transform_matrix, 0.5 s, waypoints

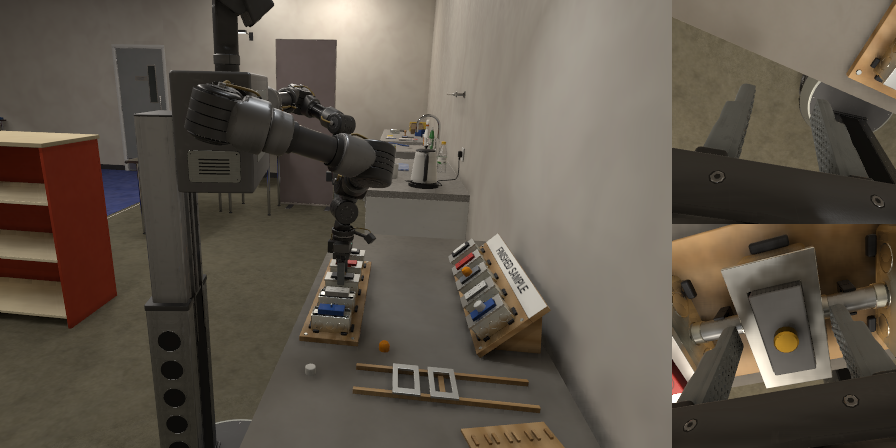R 359 68 69, 1 0 -100, -17 -98 0, 70. L 357 467 206, 0 0 -100, 2 -100 0, 45. Base. Camera 277 -1206 619, 4 96 -29, 100 -4 2
right matrix: 0.985 -0.174 0.007 0.359 -0.174 -0.985 -0.002 0.068 0.007 0.001 -1.000 0.069; gripper: 0.070
left matrix: 1.000 0.015 -0.002 0.357 0.015 -1.000 0.000 0.467 -0.002 0.000 -1.000 0.206; gripper: 0.045
base: 0.000 0.000 0.000

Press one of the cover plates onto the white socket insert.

right matrix: 0.970 -0.242 0.007 0.362 -0.242 -0.970 -0.004 0.055 0.008 0.002 -1.000 0.111; gripper: 0.073
left matrix: 1.000 0.016 -0.001 0.357 0.016 -1.000 -0.001 0.467 -0.001 0.001 -1.000 0.205
